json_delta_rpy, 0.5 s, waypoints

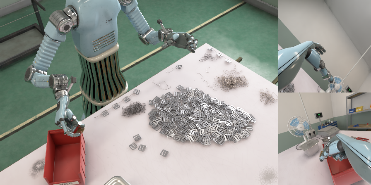R 521 -432 182, 66 43 -62, 56 -83 3, 7, tips 17 66 127, 16 111 127, 7 68 78, -10 64 60, -22 62 53. L 544 117 358, 32 -93 17, -86 -36 -37, 108, tips 16 -23 126, 25 -155 127, 7 -155 127, -11 -156 122, -28 -156 103. Camera 1293 -693 1235, -54 41 -74, 64 77 -4

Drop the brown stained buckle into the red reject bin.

{"right": {"position": {"x": -16.7, "y": -74.7, "z": -21.2}, "rotation": {"roll": 1.9, "pitch": 0.0, "yaw": -7.9}, "grip": 0.00, "thumb": {"thumb_x": -1.2, "thumb_y": 3.0, "thumb_z": -0.3}, "index": {"index_x": 0.6, "index_y": -3.9, "index_z": -0.7}, "middle": {"middle_x": 0.5, "middle_y": -0.4, "middle_z": -3.4}, "ring": {"ring_x": 0.1, "ring_y": -0.4, "ring_z": 0.5}, "little": {"little_x": 0.7, "little_y": -0.1, "little_z": -0.2}}, "left": {"position": {"x": 0.0, "y": -0.2, "z": 0.0}, "rotation": {"roll": 0.0, "pitch": 0.0, "yaw": 0.1}}}
